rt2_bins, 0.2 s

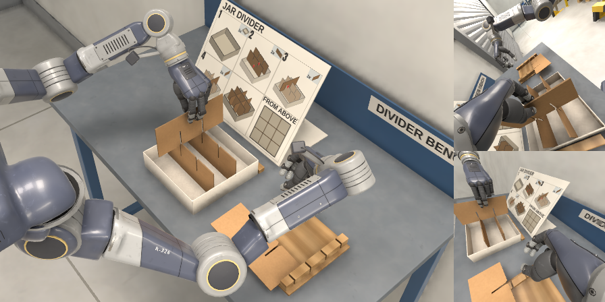R 579 -287 156, -32 41 -85, 80 60 -1, 23, tips 15 28 124, 24 66 126, 6 66 125, -10 40 66, -21 39 59. L 551 10 169, 0 -7 -100, 2 100 -7, 0, tips 16 -40 125, 24 -53 126, 7 -54 125, -10 -43 56, -22 -42 50. Base. Camera -67 -786 1074, 47 51 -72, 74 -68 0

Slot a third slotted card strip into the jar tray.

0 128 128 128 128 128 128 195 128 128 128 128 128 128 128 128 128 128 128 128 128 128 128 127 128 123 128 128 128 255 128 128 128 128 128 128 128 128 128 128 128 128 128 128 128 128 128 128
